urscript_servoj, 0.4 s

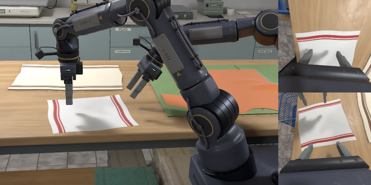R joints -43 69 29 56 -22 48 -24, 376 380 955, -4 57 -82, 100 1 -4, 81. L joints 41 19 -9 76 -11 71 44, 344 592 951, -1 -1 -100, 100 1 -1, 81. Torso joints 453. Camera -836 556 1420, 92 -15 -36, -15 -99 4
servoj([-0.7491, 1.2002, 0.5049, 0.9856, -0.3778, 0.8462, -0.4271]) # right
rq_move(67) # right
servoj([0.7074, 0.3241, -0.1611, 1.3305, -0.1879, 1.2353, 0.7626]) # left
rq_move(67) # left
set_torso([0.453])

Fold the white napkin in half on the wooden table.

servoj([-0.7791, 1.3781, 0.5442, 0.8118, -0.3927, 0.8306, -0.5870]) # right
servoj([0.7504, 0.4384, -0.1896, 1.2695, -0.1437, 1.1616, 0.8217]) # left
